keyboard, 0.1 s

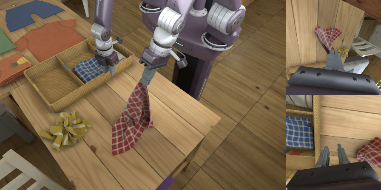R -166 677 666, 0 100 1, 87 0 -49, 28. L 7 518 461, -33 92 -21, -66 -39 -64, 2. Base. Camera 831, 0 79 61, 100 1 0

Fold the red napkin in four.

R> d5 f2 s4 q4 L> d5 f4 s5 l1
